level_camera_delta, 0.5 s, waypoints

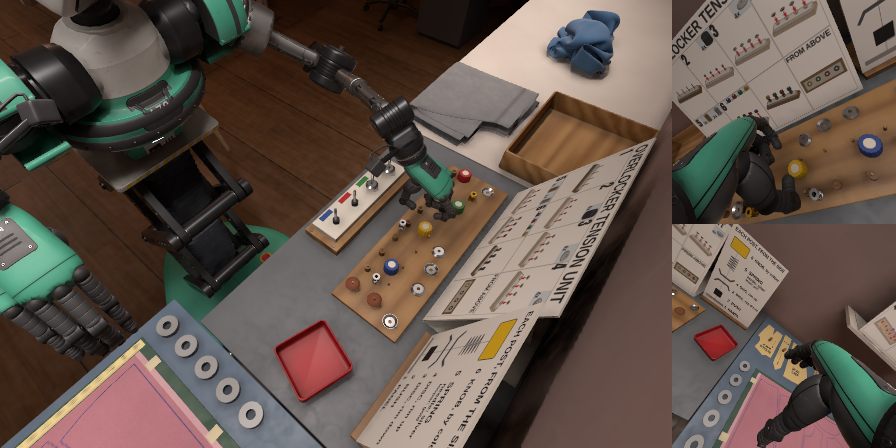R -289 403 188, 0 100 0, 76 0 -65, 96, tips 15 -12 123, 21 106 124, 4 106 125, -13 107 122, -28 104 102. L 168 641 481, -2 100 -2, -87 -1 50, 23, tips 16 -20 107, 17 -74 107, 6 -44 74, -10 -41 65, -21 -39 59. Base. Camera 1525, -2 81 58, 100 3 0

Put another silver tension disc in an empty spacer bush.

R500500500500500500500t500500500 L539512454503492498501t500500500m500500500r500500500l500500499 B500500500
